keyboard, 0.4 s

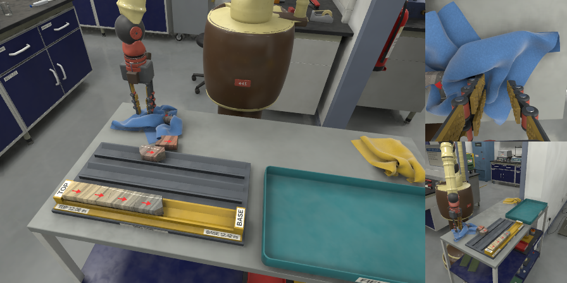R -227 542 765, 0 100 0, -99 0 16, 34. Base. Camera 583, 2 67 74, 100 -3 0

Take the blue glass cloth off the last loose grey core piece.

> d18 r42 s1 e14 z26
